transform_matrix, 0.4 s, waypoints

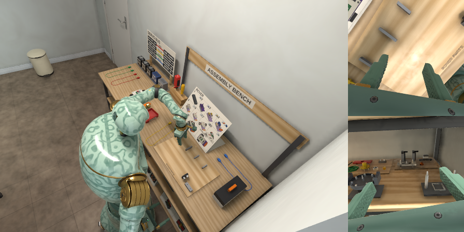R 208 -217 734, 96 26 -7, 27 -94 19, 110. L 423 98 1010, 15 -14 -98, -77 -64 -3, 60. Base. Camera 53 -538 2033, 28 62 -74, 95 -31 9
right matrix: 0.020 0.271 0.962 0.208 0.200 -0.944 0.262 -0.217 0.980 0.187 -0.073 0.734; gripper: 0.110
left matrix: 0.621 -0.770 0.150 0.423 -0.758 -0.638 -0.138 0.098 0.202 -0.028 -0.979 1.010; gripper: 0.060
base: 0.000 0.000 0.000

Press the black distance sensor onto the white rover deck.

right matrix: 0.019 0.272 0.962 0.207 0.199 -0.944 0.263 -0.217 0.980 0.187 -0.072 0.734
left matrix: 0.384 -0.920 0.074 0.406 -0.895 -0.391 -0.215 -0.047 0.227 0.017 -0.974 0.987
